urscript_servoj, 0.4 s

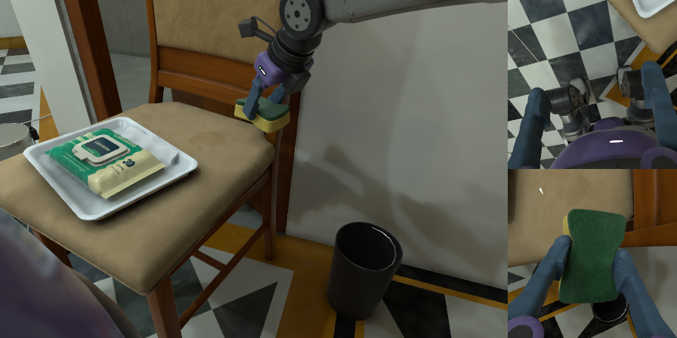R joints 2 73 -25 100 60 -42 9, 470 -489 551, 50 5 -87, 20 -98 6, 45. L joints 56 3 -66 102 58 -115 84, 375 -34 683, 0 0 -100, 0 -100 0, 100. Torso joints 6. Camera -28 -212 810, 72 -38 -58, -45 -89 2
servoj([0.0434, 1.2748, -0.4399, 1.7399, 1.0510, -0.7408, 0.1627]) # right
rq_move(140) # right
servoj([0.9811, 0.0459, -1.1481, 1.7745, 1.0126, -2.0081, 1.4720]) # left
rq_move(0) # left
set_torso([0.006])

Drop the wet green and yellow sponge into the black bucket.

servoj([-0.0039, 1.3082, -0.4226, 1.7495, 1.0424, -0.7169, 0.2326]) # right
rq_move(144) # right
